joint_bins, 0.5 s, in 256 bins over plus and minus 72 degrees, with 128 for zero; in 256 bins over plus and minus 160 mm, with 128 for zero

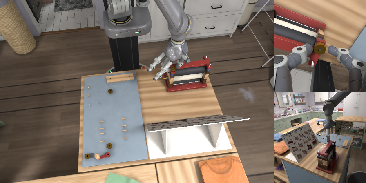R joints -10 18 22 110 -25 62 92, 485 238 204, -1 0 -100, 30 -95 0, 33, tips 0 -29 175, 30 121 161, 0 27 178, -30 123 158. Torso joints 806. Base. Camera 1158 -5 1055, -54 4 -84, 13 99 -4

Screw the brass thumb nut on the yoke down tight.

140 130 143 128 121 129 34 55 128 128 128 128 128 128 128 128 128 128 129 128 128 128 128 128
